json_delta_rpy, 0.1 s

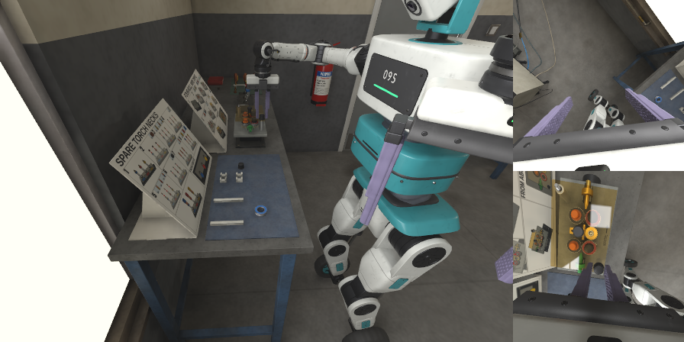R 382 -434 143, 0 0 -100, -100 8 0, 29. L 306 378 323, 0 0 -100, 76 -65 0, 128. Base. Camera 532 523 542, -11 -80 -59, -99 13 1

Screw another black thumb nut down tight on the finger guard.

{"right": {"position": {"x": 0.0, "y": 0.0, "z": 0.7}, "rotation": {"roll": 0.0, "pitch": 0.0, "yaw": 7.2}}}
